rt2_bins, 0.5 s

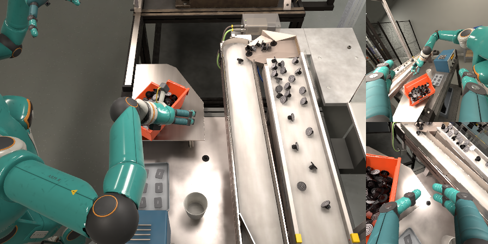R 506 -347 209, 74 -11 -66, 15 -93 33, 23, tips 0 -21 146, 12 19 147, -12 20 147. L 386 55 416, -16 -98 -7, -92 18 -36, 126, tips 0 75 145, 12 -74 147, -12 -74 147. Camera 100 -783 1016, 39 43 -82, 72 -70 -2

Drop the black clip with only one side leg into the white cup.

0 121 82 51 129 133 160 208 128 128 128 128 128 128 128 128 128 128 128 128 128 128 128 0 128 128 128 128 128 128 128 128 128
